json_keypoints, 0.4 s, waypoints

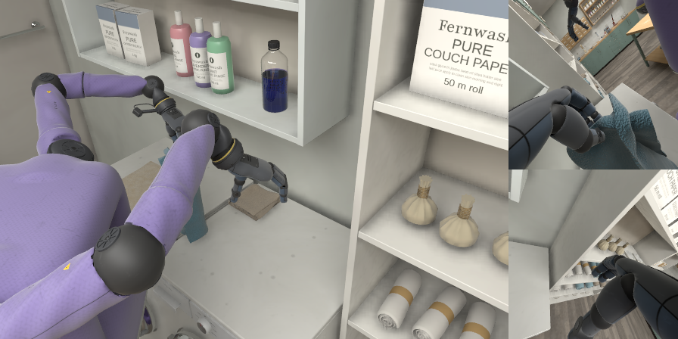R 490 73 510, 0 0 -100, 100 0 0, 83, tips 17 -11 104, 26 92 107, 7 92 107. L 270 505 382, 10 -11 -99, -70 69 -15, 5, tips 16 -26 106, 26 -47 108, 7 -47 108. Camera 478 -628 1062, 1 82 -57, 100 -4 -5
{"right": {"points": [489.8, 73.3, 629.8, 438.5, 73.1, 509.8, 541.1, 73.1, 509.8], "thumb": [16.7, -10.8, 104.2], "index": [26.3, 91.8, 106.6], "middle": [7.2, 91.8, 106.6]}, "left": {"points": [257.3, 518.4, 500.2, 260.7, 513.7, 379.7, 278.4, 496.2, 383.5], "thumb": [15.9, -25.9, 105.8], "index": [26.3, -46.5, 107.6], "middle": [7.2, -46.6, 107.6]}}

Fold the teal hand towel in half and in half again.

{"right": {"points": [489.9, 73.3, 629.8, 438.6, 73.1, 509.8, 541.2, 73.1, 509.8]}, "left": {"points": [257.4, 518.3, 500.4, 262.7, 511.8, 380.3, 276.8, 497.9, 383.3], "thumb": [20.8, -61.6, 88.9], "index": [26.3, -23.1, 92.5], "middle": [7.2, -31.4, 99.4]}}
